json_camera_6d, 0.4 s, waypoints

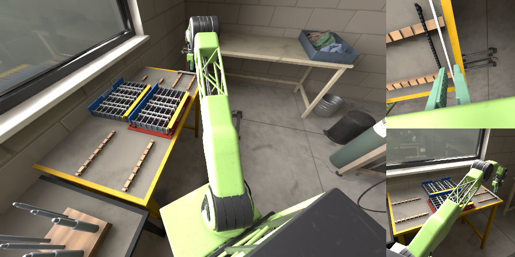R -8 -497 1192, 0 65 76, 27 -73 63, 15. Base. Camera 627, 0 -65 -76
{"arm": {"position": [-0.008, -0.497, 1.192], "rotation": [-0.962, -0.208, 0.174, 0.271, -0.727, 0.631], "gripper": 0.015}, "base": [0.000, 0.000, 0.000]}

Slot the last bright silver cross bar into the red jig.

{"arm": {"position": [-0.035, -0.473, 1.226], "rotation": [-0.962, -0.208, 0.174, 0.271, -0.729, 0.629], "gripper": 0.015}, "base": [0.000, 0.000, 0.000]}
